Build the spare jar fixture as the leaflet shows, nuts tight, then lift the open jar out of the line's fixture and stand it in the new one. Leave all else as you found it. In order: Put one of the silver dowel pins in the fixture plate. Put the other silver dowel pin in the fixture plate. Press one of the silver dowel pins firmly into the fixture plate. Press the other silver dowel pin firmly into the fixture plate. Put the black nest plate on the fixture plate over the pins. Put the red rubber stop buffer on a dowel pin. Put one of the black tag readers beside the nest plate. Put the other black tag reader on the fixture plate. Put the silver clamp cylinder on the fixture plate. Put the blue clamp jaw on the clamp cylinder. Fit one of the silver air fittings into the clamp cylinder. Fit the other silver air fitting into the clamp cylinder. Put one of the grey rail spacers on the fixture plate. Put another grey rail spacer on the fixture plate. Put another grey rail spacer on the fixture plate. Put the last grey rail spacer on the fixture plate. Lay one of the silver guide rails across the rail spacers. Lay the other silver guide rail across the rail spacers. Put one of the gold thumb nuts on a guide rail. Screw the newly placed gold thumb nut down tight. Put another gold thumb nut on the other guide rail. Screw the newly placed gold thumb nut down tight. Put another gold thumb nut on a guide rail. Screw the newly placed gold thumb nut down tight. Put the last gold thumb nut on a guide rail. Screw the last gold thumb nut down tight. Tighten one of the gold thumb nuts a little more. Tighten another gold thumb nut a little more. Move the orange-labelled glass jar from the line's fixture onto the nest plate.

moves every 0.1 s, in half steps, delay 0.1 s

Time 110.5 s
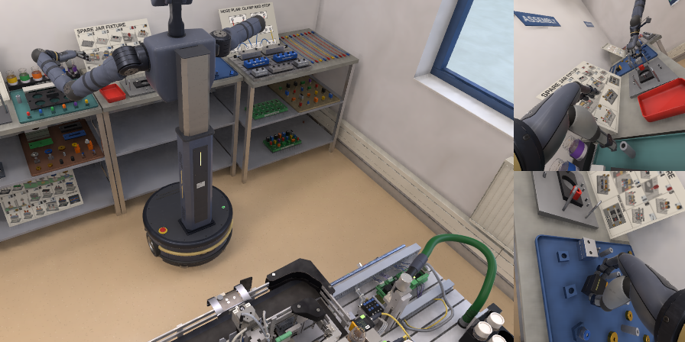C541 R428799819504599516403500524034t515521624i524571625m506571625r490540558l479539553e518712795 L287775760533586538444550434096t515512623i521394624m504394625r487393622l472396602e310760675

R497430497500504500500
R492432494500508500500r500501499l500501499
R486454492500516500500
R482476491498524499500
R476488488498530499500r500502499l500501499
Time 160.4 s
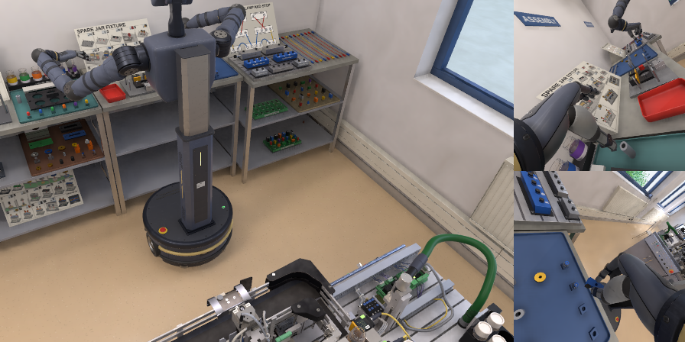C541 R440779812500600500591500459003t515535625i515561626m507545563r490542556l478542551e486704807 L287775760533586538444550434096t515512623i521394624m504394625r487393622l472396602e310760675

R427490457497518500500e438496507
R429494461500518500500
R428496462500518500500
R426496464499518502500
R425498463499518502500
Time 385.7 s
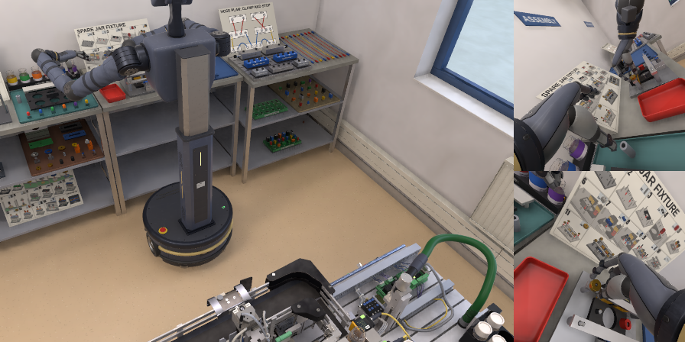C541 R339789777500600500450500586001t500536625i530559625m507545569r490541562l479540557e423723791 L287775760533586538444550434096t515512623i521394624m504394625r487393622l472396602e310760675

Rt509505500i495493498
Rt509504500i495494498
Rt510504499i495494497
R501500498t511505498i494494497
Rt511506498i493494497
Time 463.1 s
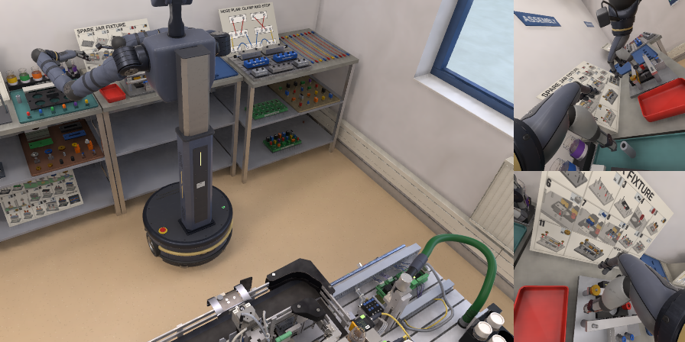C541 R335783776497600499484500599090t516493624i522600626m506597626r490541562l479539558e415729783 L287775760533586538444550434096t515512623i521394624m504394625r487393622l472396602e310760675

Rm500510499r500500502l500500502
hold
R501500498500498500500t500506501i500494500m500493499r500500503
R503500500500492500500t500511501i500486501m500488500
R506502502501486498500t500513501i500486500m500487500
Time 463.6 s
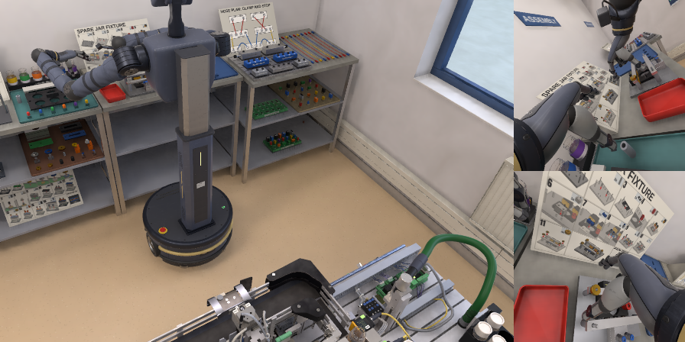C541 R335783775497600499481500598090t515493624i523598625m506599625r490541566l479539560e416729784 L287775760533586538444550434096t515512623i521394624m504394625r487393622l472396602e310760675

R507502503501476498500t500513500i500488500m500487500
R507502501500470500500t500512500i500488500m500488500
R507504501500468500500t500513500i500487500m500488500
R509504502501468498500t500513500i500488500m500488500
R509502502501468498500t500502500i500499500m500499500e528502523
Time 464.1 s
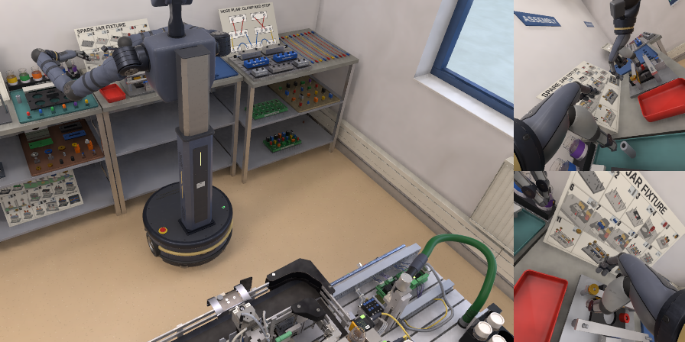C541 R337784776499600500455499589051t515513624i523578625m506580625r490541566l479539560e422728790 L287775760533586538444550434096t515512623i521394624m504394625r487393622l472396602e310760675

R507502501498468499500t500509499i500497499m500496499r500500498l500500499
R507502501498472499500t500502500i500498500m500496500r500499500l500500499
R507500501501478498500t500504500m500495500l500500499
R506500499500484500500t500501500i500500501m500500501r500500501l500500501
R501500498500490500500t501512498i500495499m500496499r500501498l500500499
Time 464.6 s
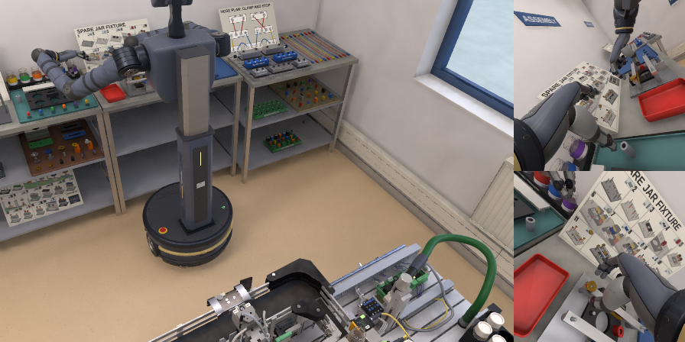C541 R339784776500600500435500576042t515518624i523575625m506575625r490540566l479539559e428728794 L287775760533586538444550434096t515512623i521394624m504394625r487393622l472396602e310761675

R500500500500496500500t500501500i500499500m500499500r500501500l500500501
R500500500500498500500
Rl500500501
hold
R500502500
R500512500
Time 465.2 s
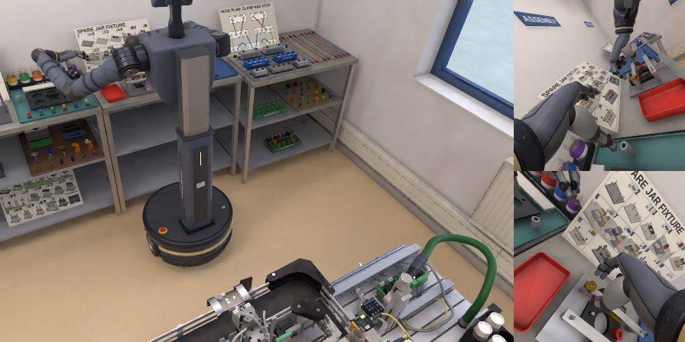C541 R339784776500600500433500575039t515519624i523574625m506574625r490541566l479539560e428728795 L287775760533586538444550434096t515512623i521394624m504394625r487393622l472396602e310761675

R500522497
R500524497
R500522500
hold
hold
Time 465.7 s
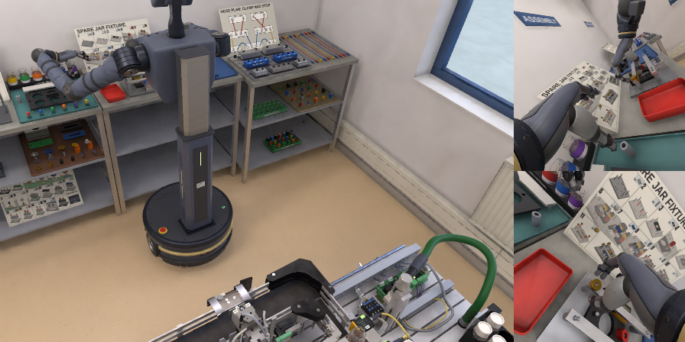C541 R339790776500600500433500575039t515519624i523574625m506574625r490541566l479539560e428730794 L287775760533586538444550434096t515512623i521394624m504394625r487393622l472396602e310761675

R500500500t500502500i500499500m500499500
Rt500503500
Rt501510498i500495499m500496499r500500498l500500498
Rt500504500i500496500m500496500r500499500l501500500
Rt500508499i500496500m500496500r500500499l500500499
Rt499496501i500501501m500501501r500500501l500500501
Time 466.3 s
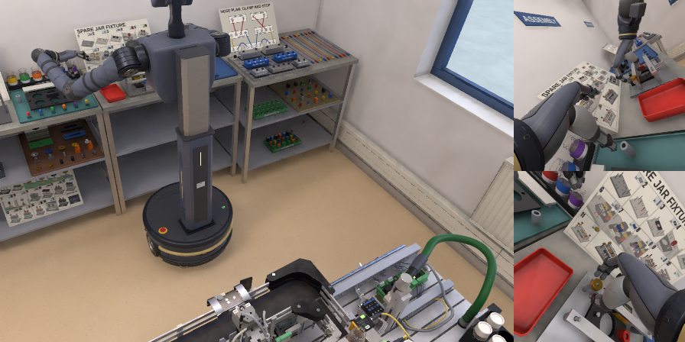C541 R339790776500600500433500575029t516526624i523569625m506570625r490540565l479539559e428730794 L287775760533586538444550434096t515512623i521394624m504394625r487393622l472396602e310761675

Rt500502500i500498500m500498500
Rt500497501i501500500m500500501
Rt500503500i500495500m500495500
Rt500503500i500495500m500495500
Rt500504500i500495500m500494500
Rt500504500m500495500
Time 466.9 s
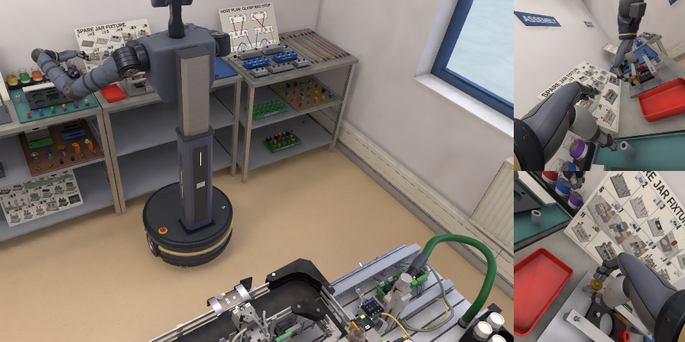C541 R339790776500600500433500575022t515528624i524565626m506566626r490541566l479539560e428730794 L287775760533586538444550434096t515512623i521394624m504394625r487393622l472396602e310761675

Rt500501500m500499500
Rt501511497i499493498m500494497r500500498l500500498
Rt502522492i498489496m499489494r500500497l501500497
Rt503527490i498486495m499486494
Rt502525490r500500497l501501497
Rt502525490i498487495m500486494r500500497
Rt501520493i498489497m500488495l500500498
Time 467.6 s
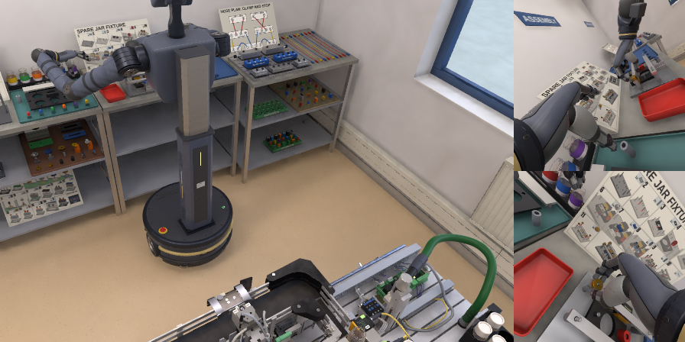C541 R339790776500600500433500575017t516531624i524563625m506564625r490541562l479540556e428730794 L287775760533586538444550434096t515512623i521394624m504394625r487393622l472396602e310761675

Rt501517495i498491498m500490496r500500497l500500498
R502498501l500500498
Ri498491497r500500497l500501498
Rl500501498
hold
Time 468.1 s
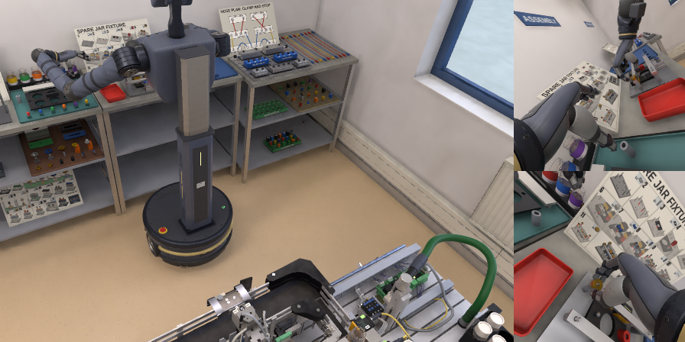C541 R339790776500600500433500575018t516531624i524563625m506564625r491540558l479541552e428730794 L287775760533586538444550434096t515512623i521394624m504394625r487393622l472396602e310761675

Rt501518494r499501499
R503498500500502500500t500519494l500501499
R503498500500506500500t501521492i498489496m500488495r499501499
R503498500500512500500t501524491i498487496m500487495r500501499
R504498501500514500500t502526490m499486494r500501499
R504498501500514500500r500502499
R504498501500512500500t502525490i497487495
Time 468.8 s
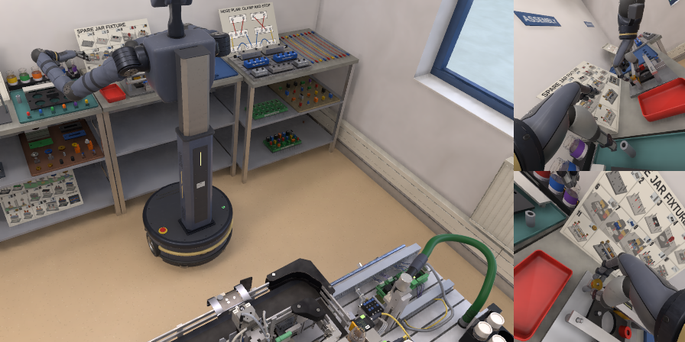C541 R339790776500600500440500580017t515531624i525563625m506565625r490542556l478542551e426731793 L287775760533586538444550434096t515512623i521394624m504394625r487393622l472396602e310761675

R503498503500512500500m500485494
R503498503500514500500
R503498503500516500500
R504498501500514500500
R504498501500514500500
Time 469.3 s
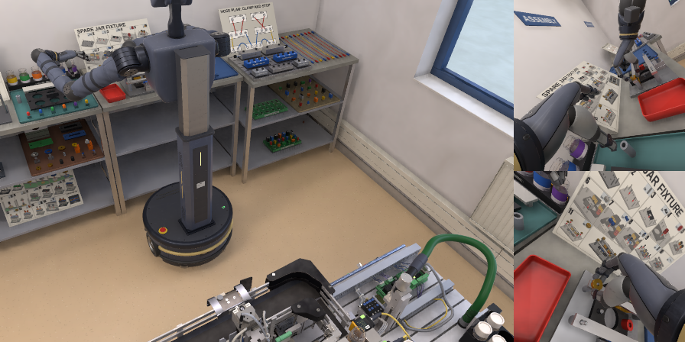C541 R339790776500600500450500587017t514531624i524563625m506564625r490543556l478542551e424731791 L287775760533586538444550434096t515512623i521394624m504394625r487393622l472396602e310761675

R504498501501514498500
R504498501501514498500
R506498502500514500500t506525490i497486495
R506498502500514500500
R506498502500514500500
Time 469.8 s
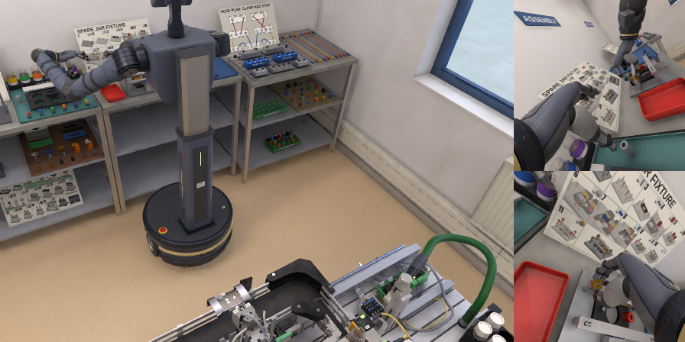C541 R339790776500600500461500592017t512532624i524563625m507564625r490543556l478542551e421732789 L287775760533586538444550434096t515512623i521394624m504394625r487393622l472396602e310761675

R505498504500514500500
R503498503500514500500
R504498501501514498500t508525490
R504498501500510500500
R504498501500508500500
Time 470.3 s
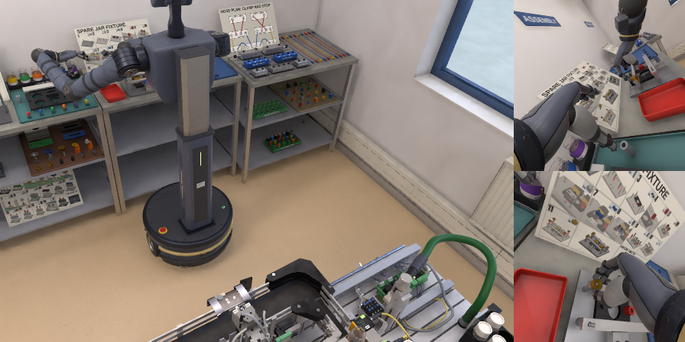C541 R339790776500600500472500596016t512531624i524562625m507564625r490543556l478542551e419732787 L287775760533586538444550434096t515512623i521394624m504394625r487393622l472396602e310761675

Rt510526490
R504496501500506500500
R504496501500506500500
R504498501500506500500
R504496501500506500500e499508494
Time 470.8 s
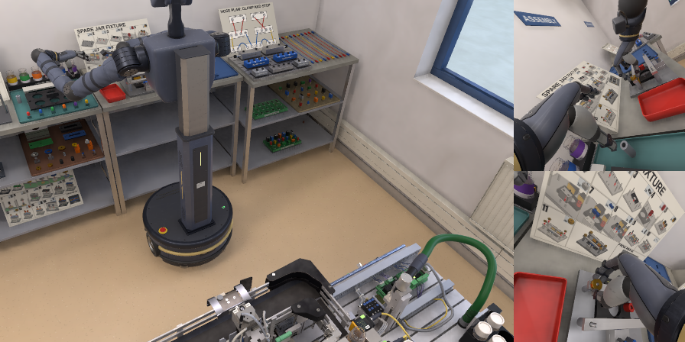C541 R339790776499600500476500597017t513531624i524562625m507564625r490543556l478542551e418732786 L287775760533586538444550434096t515512623i521394624m504394625r487393622l472396602e310761675

R504496501500506500500
R504498501500506500500t511526489
R504496501501506498500
R504496501501506498500
R503496500500506500500
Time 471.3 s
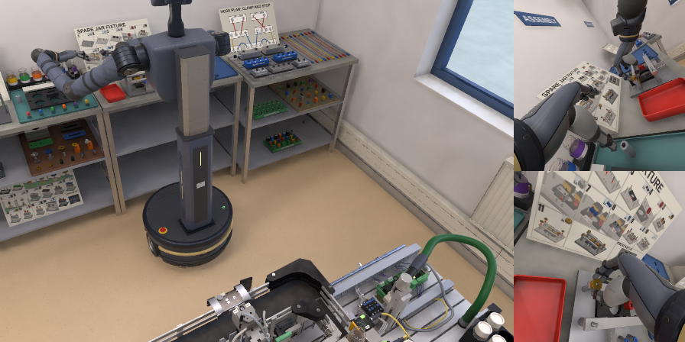C541 R339790776500600500480500598017t514531624i524563625m507563625r490543556l478542551e418733785 L287775760533586538444550434096t515512623i521394624m504394625r487393622l472396602e310760675

hold
hold
R503496500500506500500t510530487i496483494m499484492
R503496500500510500500t510534484i496482493m499483491
R503496500500512500500i496481493m499482491
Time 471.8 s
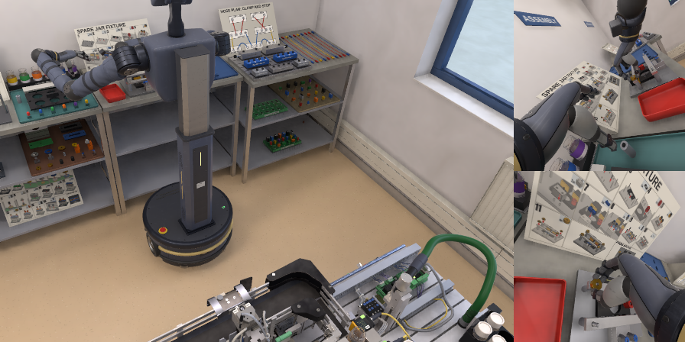C541 R339790776500600500484500599017t515531624i524563625m507563625r490543556l478542551e417734784 L287775760533586538444550434096t515512623i521394624m504394625r487393622l472396602e310760675

R503496500500512500500
R503496500500512500500
R503496500500512500500
R503496500500512500500
R501496498500512500500
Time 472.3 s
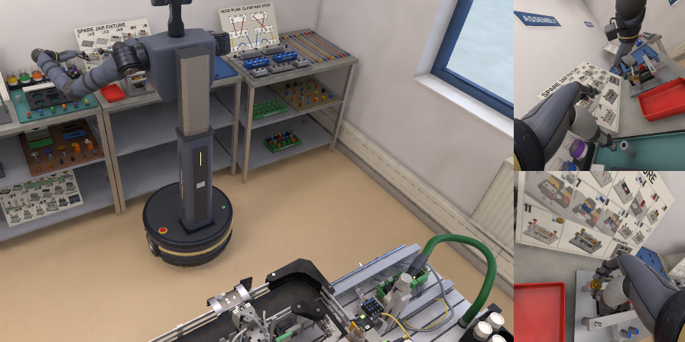C541 R339790776500600500493500600017t515531624i524563625m508563625r490543556l478542551e415734782 L287775760533586538444550434096t515512623i521394624m504394625r487393622l472396602e310760675

R503498500500514500500
R503498500500514500500
R503498500500512500500t511535483
R503498500500512500500
R503496500500512500500
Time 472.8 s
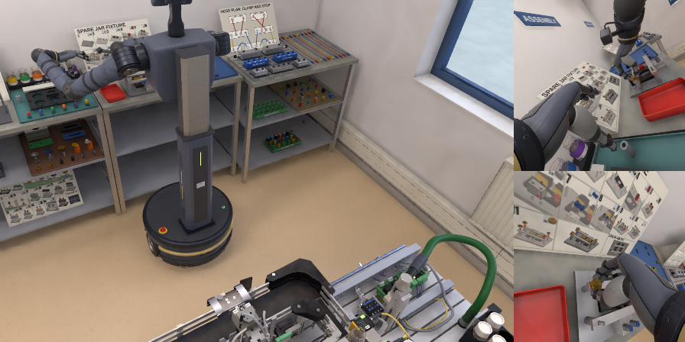C541 R339790776500600500504500600017t514531624i524563625m508563625r490543556l478542551e413734780 L287775760533586538444550434096t515512623i521394624m504394625r487393622l472396602e310760675

R503496500500512500500
hold
hold
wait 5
Rt512536482m497482491
hold
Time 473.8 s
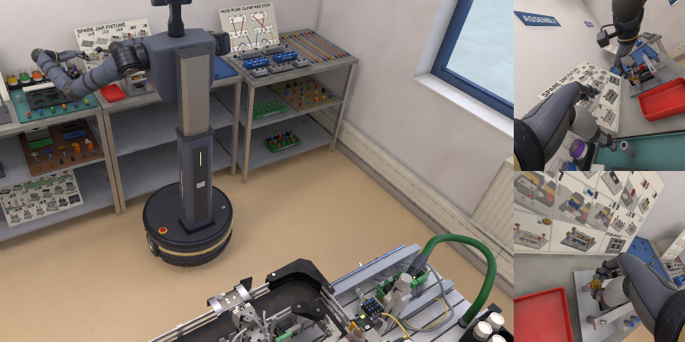C541 R339790776500600500509500600017t514531624i524563625m508563625r490543556l478542551e413735779 L287775760533586538444550434096t515512623i521394624m504394625r487393622l472396602e310760675

hold
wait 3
Rt507519494i498490497m500491497
Rt499500500i500499500m500499500
Rt500499500i500501500m500501500
Rt500498500i500503500m500503500
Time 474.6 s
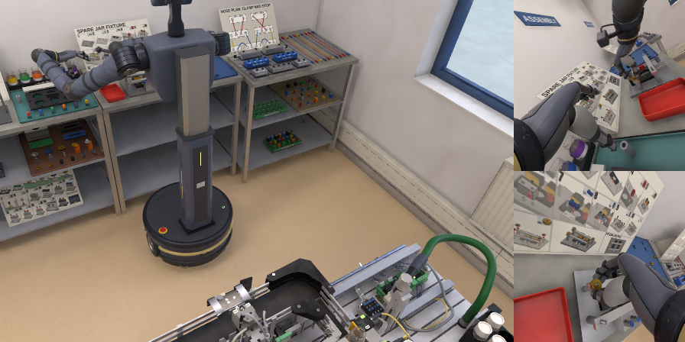C541 R339789776500600500509500600020t514529624i524564626m506564626r490543556l478542551e413734779 L287775760533586538444550434096t515512623i521394624m504394625r487393622l472396602e310760675

Rt501497499i499504499m500504499
R501500498t501493500i499507500m500507500r500499502l500499501
Ri500506500m500505500r500500504l500499503
Rt501496500i500503500r500499504l500499503
Rt500499500r500498506l501498506
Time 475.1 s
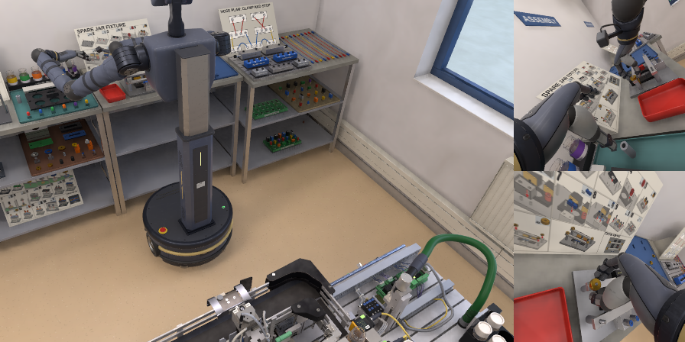C541 R339789776500600500510500600034t515522624i523572626m506571625r490543559l478541553e413735779 L287775760533586538444550434096t515512623i521394624m504394625r487393622l472396602e310760675

Rt500501500i500499500r500498505l500500503
R500500500500486500500r500500503l500500503
R500500500500462500500r500500502l500500502
R502500501500446500500r500500502l500500502
R502498501500440500500e539492541
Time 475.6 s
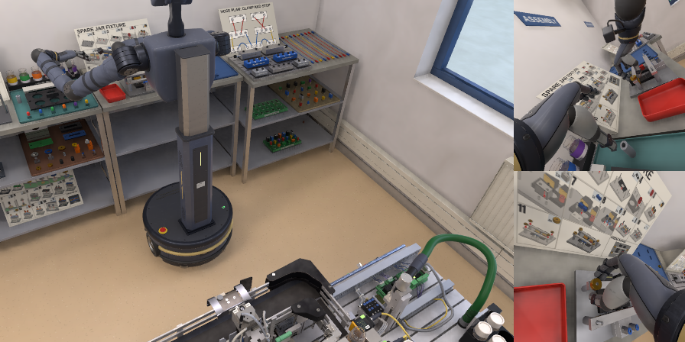C541 R339789776500600500485500599033t515523624i523571626m506571625r490541565l478540558e417733784 L287775760533586538444550434096t515512623i521394624m504394625r487393622l472396602e310760675

R502498501500440500500l501500501
R502498501500440500500l501499501
R500498500500440500500
R501500498500442500500
R500500500499456502500
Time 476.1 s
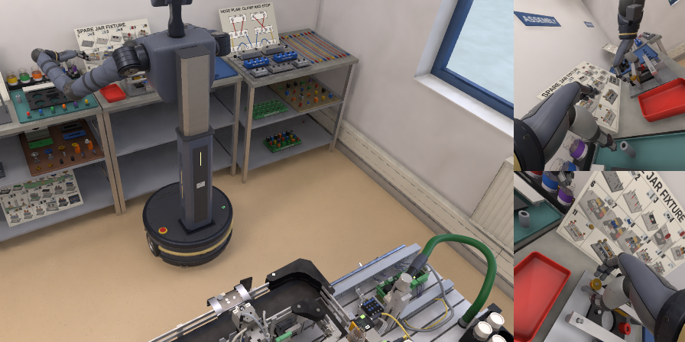C541 R339789776500600501433500575033t515523624i523571626m506571625r490541566l479539560e428730794 L287775760533586538444550434096t515512623i521394624m504394625r487393622l472396602e310760675

R500500500499478502500
hold
hold
hold
hold
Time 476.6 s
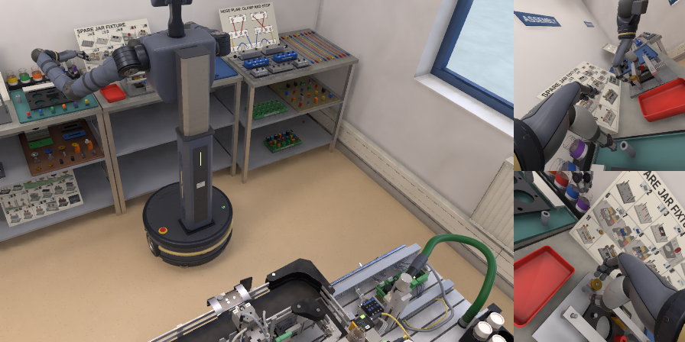C541 R339789776500600500426500568033t515523624i523571626m506571625r490541566l479539560e430729795 L287775760533586538444550434096t515512623i521394624m504394625r487393622l472396602e310760675

Rt500503500i500495500m500496500
Rt500504500i500494500m500495500
Ri500494500m500495500
Rt500504500i500494500m500495500
Ri500499500m500495500
Rt500503501m500499500
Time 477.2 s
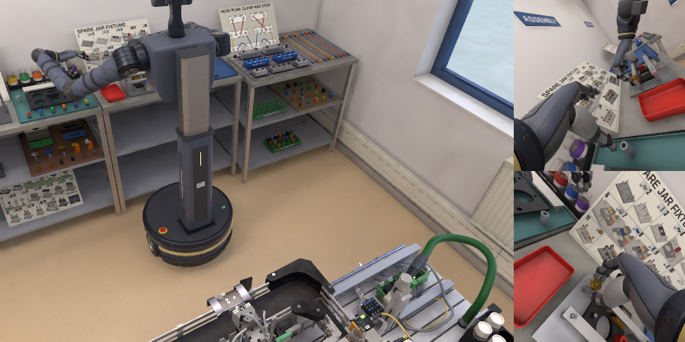C541 R339789776500600500427500568022t515528624i524565626m506565626r490541566l479539560e430729795 L287775760533586538444550434096t515512623i521394624m504394625r487393622l472396602e310760675

Rt500499500i500497499m500499499
Rt501514496i499489497m500492497r500500499l500500499
Rt503529488i498481494m499484493r500500497l500500497
Rt505538481i496477491m499479490l501500497
R501500498500502500500t504535484i496479492m499483492r500500497
R501500498500508500500t502527489i497483494m500486494r500500497l501501497
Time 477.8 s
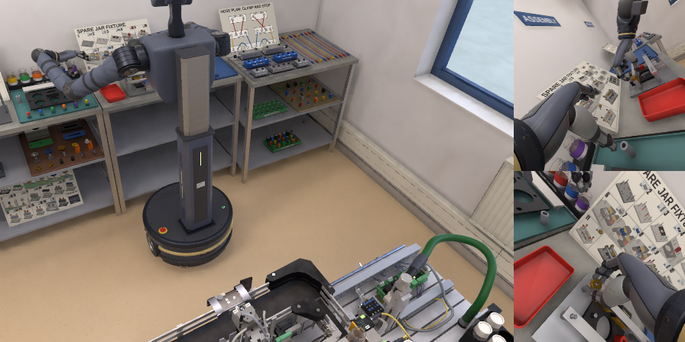C541 R339789776500600500427500568016t516531623i524563626m505563625r490541563l479539557e430729795 L287775760533586538444550434096t515512623i521394624m504394625r487393622l472396602e310760675

R501500498500512500500t502526490
R500500500500514500500t502528488i497481493m501485493r500500497
R501500498500516500500t503526490i496483494m500486494r500501497l500500498
R501500498498516499500l500500498
R503500500498516499500t504528488m499484493r500501497l500500498
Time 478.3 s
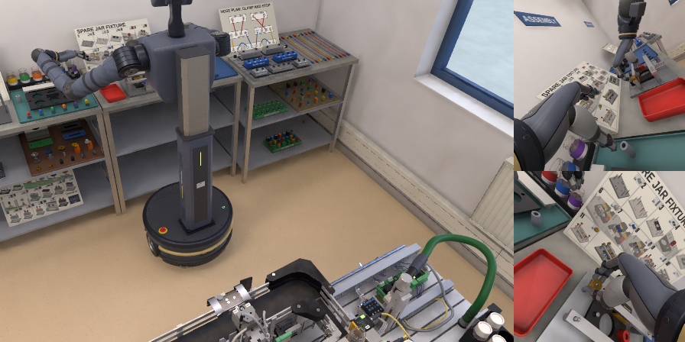C541 R339789776499600500436499577017t514531624i525562626m506563625r490541559l479540554e427730793 L287775760533586538444550434096t515512623i521394624m504394625r487393622l472396602e310760675

R503500500500516500500t505532486i496480492m500483492l500501498
R503500500500516500500t506535483i496478491m500481491e492510491
R503500500500516500500t507537482m499480490r499501499
R503502500500516500500t508537482l500501499 L503500500
R503500500501516498500
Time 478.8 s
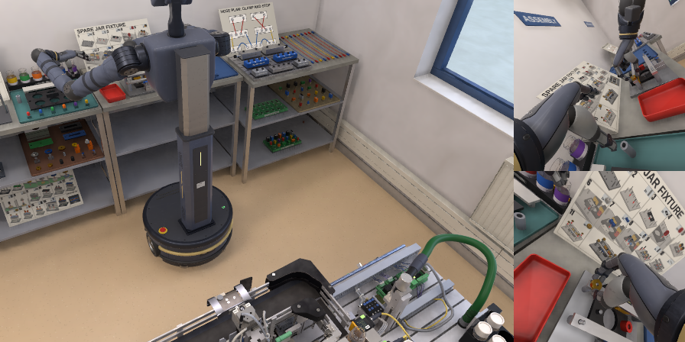C541 R339789776499600500448500585016t512531623i526561625m507563625r490542556l479541551e424731791 L287775760533586538444550434096t515512623i521394624m504394625r487393622l472396602e310760675

R503500500501516498500
R503500500500516500500
R503500500500516500500t511536482i494479491m500479490r500501499
R504500501498516499500
R506500499498516499500
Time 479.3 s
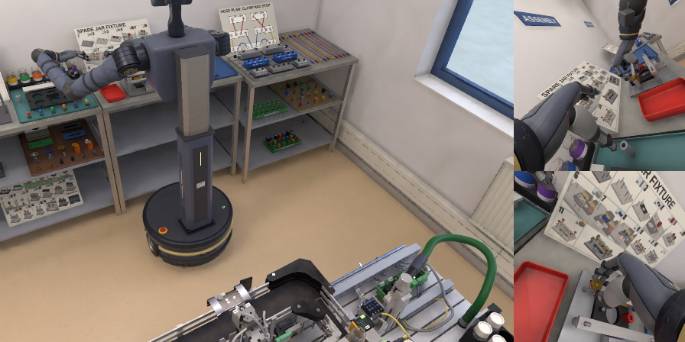C541 R339789776499600501461499592016t510532623i524561626m509564625r490543556l478542551e421732788 L287775760533586538444550434096t515512623i521394624m504394625r487393622l472396602e310760675

R503502497500516500500t513537481m495479489
R502500494500516500500
R502500494500516500500
R501500493498516499500
R502498494498516499500t514538481m493478489
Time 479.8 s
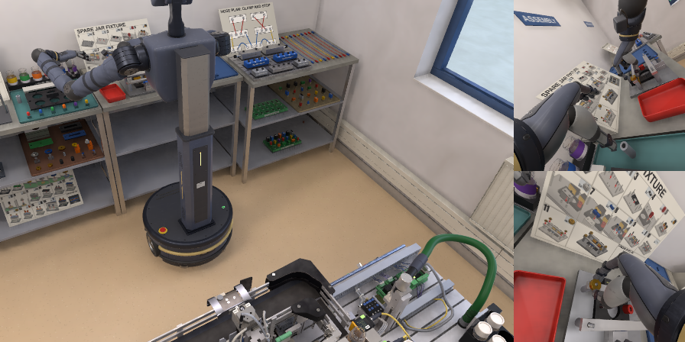C541 R339789776499600501476499597016t511531623i523562626m512563625r490543556l478542550e419733786 L287775760533586538444550434096t515512623i521394624m504394625r487393622l472396602e310760675

R501498496500516500500
R501500496500516500500t516538481m493477488
R501500496500516500500
R501498496498516499500t518538480
R501498496498516499500
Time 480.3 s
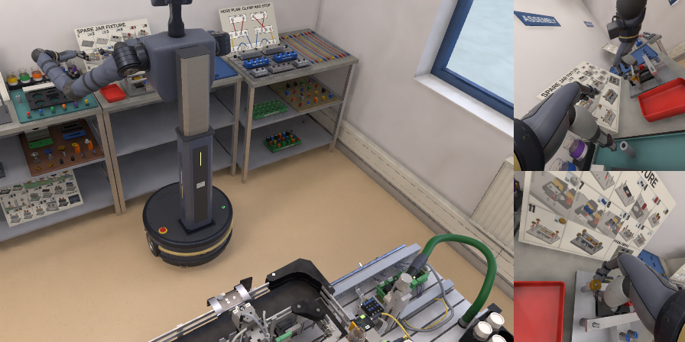C541 R339789776500600501490499599016t510532623i522562626m511563625r490543556l478542550e416733783 L287775760533586538444550434096t515512623i521394624m504394625r487393622l472396602e310760675

R499498494499512502500
R499498494499508502500t520538480i498477490
R499498494500508500500
R495498493500506500500
R491498495500506500500i492476489
